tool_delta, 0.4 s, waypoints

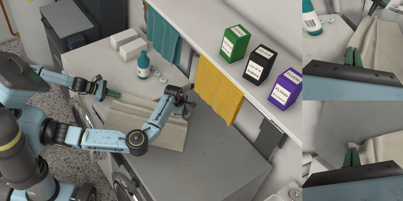R 223 1379 1072, 37 91 16, -24 27 -93, 3. L -131 1377 1176, 92 40 3, -3 14 -99, 3. Camera 1422, 3 77 64, 100 -3 0

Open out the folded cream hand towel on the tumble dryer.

R487464511519498507497 L490467504508501500502
